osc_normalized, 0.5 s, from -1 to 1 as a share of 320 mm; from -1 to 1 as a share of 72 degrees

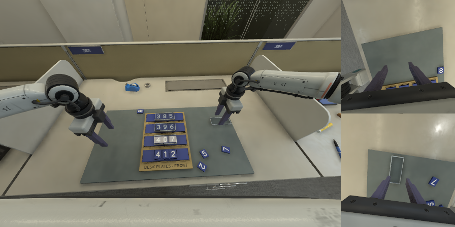R 508 -265 66, -1 1 -100, -100 -5 1, 55. L 377 279 119, 0 0 -100, 100 0 0, 75. Base. Head 0 52. Camera 145 0 572, 61 0 -79, 0 -100 0

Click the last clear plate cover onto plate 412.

[0.038, -0.061, -0.040, -0.003, -0.001, -0.001, 0.13, 0.000, 0.000, 0.000, 0.000, 0.000, 0.000, -0.18, 0.000, 0.000, 0.000, 0.000, 0.000]
